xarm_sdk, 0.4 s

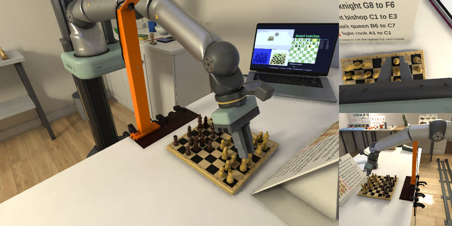R 852 17 817, 40 -1 -91, 0 -100 1, 15. Camera 1032 -346 1169, -67 52 -53, 65 76 -7
arm.set_servo_cartesian([852.0, 17.1, 816.6, 179.7, -23.9, 0.1])
arm.set_gripper_position(117)

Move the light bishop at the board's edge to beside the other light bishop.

arm.set_servo_cartesian([852.2, 16.9, 797.8, 179.9, -24.0, 0.0])
